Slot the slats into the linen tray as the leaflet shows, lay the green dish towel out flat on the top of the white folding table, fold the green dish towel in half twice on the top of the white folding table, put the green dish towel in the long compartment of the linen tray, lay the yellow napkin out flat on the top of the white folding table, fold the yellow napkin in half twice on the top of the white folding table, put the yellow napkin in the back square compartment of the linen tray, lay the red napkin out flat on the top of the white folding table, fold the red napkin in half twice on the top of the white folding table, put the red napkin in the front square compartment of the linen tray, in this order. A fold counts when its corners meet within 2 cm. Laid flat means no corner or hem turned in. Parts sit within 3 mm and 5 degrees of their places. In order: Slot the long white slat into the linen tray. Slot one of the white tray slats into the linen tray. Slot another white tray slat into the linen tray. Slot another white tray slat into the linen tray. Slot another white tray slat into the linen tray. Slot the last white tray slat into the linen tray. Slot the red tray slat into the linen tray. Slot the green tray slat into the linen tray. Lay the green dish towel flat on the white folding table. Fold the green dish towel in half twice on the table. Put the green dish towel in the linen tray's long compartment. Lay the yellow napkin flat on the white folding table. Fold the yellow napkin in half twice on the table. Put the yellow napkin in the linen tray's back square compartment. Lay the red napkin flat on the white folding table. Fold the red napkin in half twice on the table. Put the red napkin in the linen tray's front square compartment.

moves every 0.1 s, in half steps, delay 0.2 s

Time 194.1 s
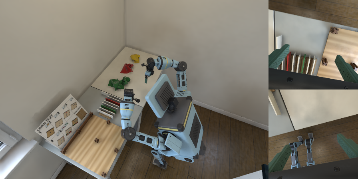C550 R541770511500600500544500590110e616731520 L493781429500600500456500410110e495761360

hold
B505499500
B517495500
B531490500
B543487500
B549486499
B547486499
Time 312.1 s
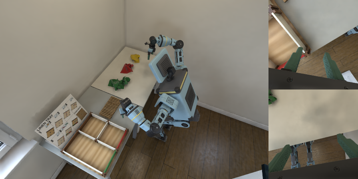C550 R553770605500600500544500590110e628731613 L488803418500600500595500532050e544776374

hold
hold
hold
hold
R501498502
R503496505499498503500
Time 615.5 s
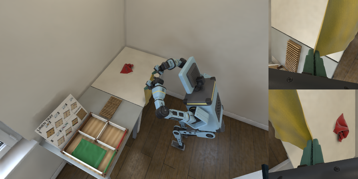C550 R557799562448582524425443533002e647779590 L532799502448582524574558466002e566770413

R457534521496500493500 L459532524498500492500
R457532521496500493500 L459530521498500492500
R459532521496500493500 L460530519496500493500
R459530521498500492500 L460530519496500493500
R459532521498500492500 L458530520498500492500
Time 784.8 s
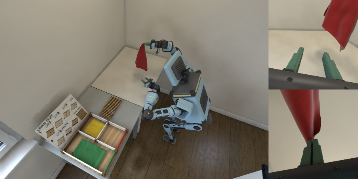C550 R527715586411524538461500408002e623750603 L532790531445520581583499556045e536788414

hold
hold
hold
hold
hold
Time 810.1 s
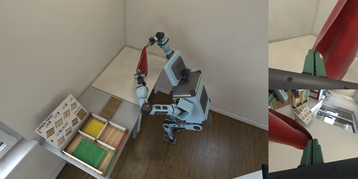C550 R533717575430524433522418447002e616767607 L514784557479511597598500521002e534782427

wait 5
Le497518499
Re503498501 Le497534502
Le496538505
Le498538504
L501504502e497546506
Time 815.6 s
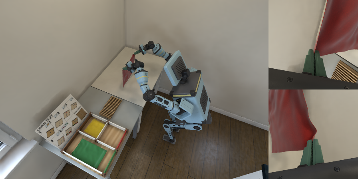C550 R504759602415551487448418523002e614777609 L475761536425557534552582477002e539765453

hold
hold
hold
hold
hold
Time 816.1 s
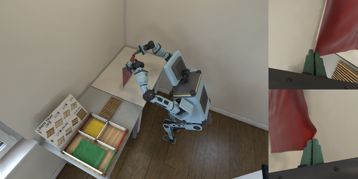C550 R504759602415551487448418523002e614777609 L475761536425557534552582477002e539765453

hold
hold
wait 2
R498502501 L498500501
R486510508 L486508508
R473520513 L474516515
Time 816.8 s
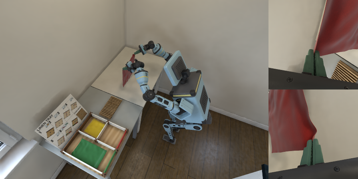C550 R504759602415551487448418523002e613777609 L475761536425557534552582477002e539765453

R468528516 L464522518501500502500
R467530519501500502500 L463524519
R469530518 L464528518
R474532515 L471530514
R498538504499500498500 L500536500500500500500
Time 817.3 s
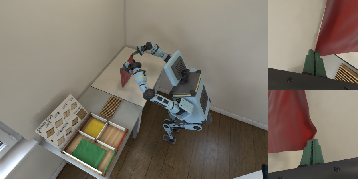C550 R497766606415550487448418523002e609778604 L467766540425557534552582477002e540767460

R524544490498500497500 L530544485497500495500
R546546480496500493500e541542550 L548548474495500491500
R556546472495500491500 L554550473494500490500
R561552469493498488500 L558556468495500487500
R564556467492498486500 L562558464494500485500
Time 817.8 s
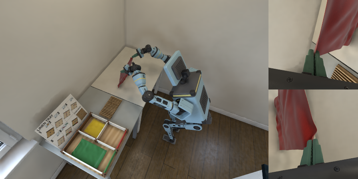C550 R501777604416553487445420524002e616788613 L472778538427560532555580475002e536774452

R567560468491498484500 L565564464493500483500
R567564468491498484500 L566564466493500483500
R567566468491498484500 L566566466493500483500
R569566467491498484500e547526526 L563566465493500483500e496518465
R567566468491498484500 L565566464492500482500
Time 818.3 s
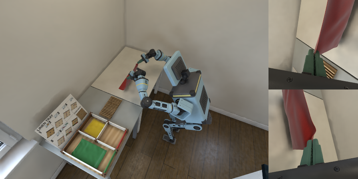C550 R519794596423562482436429529002e628799622 L490794529436571529565571471002e534781440

R565566469493498483500 L568564465492500482500
R564566467492498482500 L566566466491500484500
R563564465490498483500 L565564469491500484500
R564562467489498481500 L563562470491500480500
R563560470488498479500 L563560473490500478500
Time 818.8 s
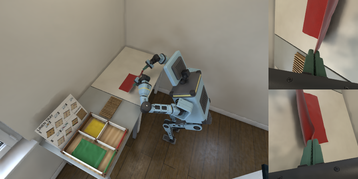C550 R537812587433571476426442533002e640806627 L508812520447581524574558466002e533787432

R562560471488498479500 L560560472489500477500
R560560472487498478500 L557560471489500477500
R559560470487498478500e532510507 L556556469490500478500
R559556470488498479500 L553554471490500478500
R550546475490500483500 L546546476492500482500
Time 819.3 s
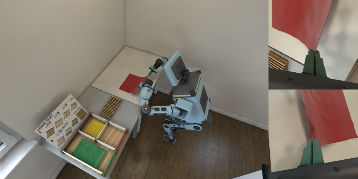C550 R554829579448579466416461538002e650811629 L525829512465592516584539462002e533794428

R539538480493500483500 L539536480494500485500
R531530482495498487500 L532530484495500487500e500508493
R526524485494498490500 L527526487496498489500
R525522488494500490500 L525524488495500491500
R522520490497500490500 L522522490495500491500
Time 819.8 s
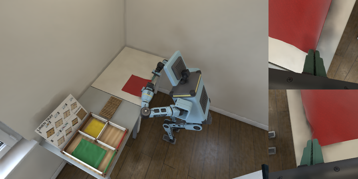C550 R566840572461583460411477539002e654814630 L536840506479597510589523460002e533798426

R513512495 L512514493
R503504498499500498500
L500500500499500498500
R500500500
hold
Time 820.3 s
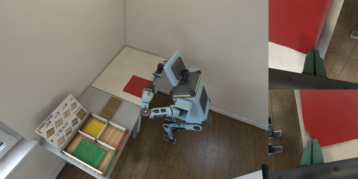C550 R570843571465584458410483540002e655815630 L540843505484598507590518460002e534800426

R500500500500500500514 L500500500500500500514
R503500498500500500508 L503500498500500500508
R508500498500500500508 L507502496500500500513
R510500497 L509502495
R509502495500500500513 L510502497500500500510
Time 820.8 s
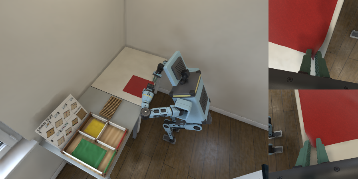C550 R571843570465584458410483540009e656815630 L540843504484599507590517460009e534800426

R507502496 L510502497
R508502498500500500508 L509502495500500500508
R509500495 L509502495
R510498494500500500505 L509500495500500500505
R510496497 L510494494
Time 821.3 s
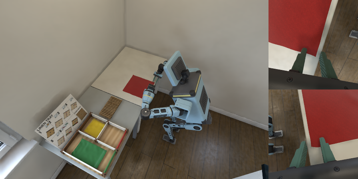C550 R573844569465583458410483540032e658815630 L543844503484599507590517460033e534801425

R510490497 L510488497
R505480497 L506480499
R502472499502500499505 L501472502500500500504
R496472500503500498500 L496470505
R487476501508500493500 L491472508498500497500
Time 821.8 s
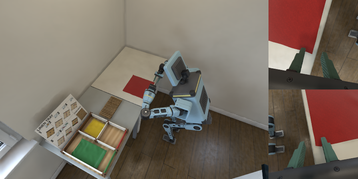C550 R575840568465584458410482540042e658813631 L545841502484598507590517460042e534799425

R478482501515502486500 L480478514497500490500
R471488503523502480500e418472483 L471484522495500487503
R468494505527504475500 L467490524495500487500
R468496505529504474503 L469492523495500487500
R468496505527504475500 L471494522496500489500
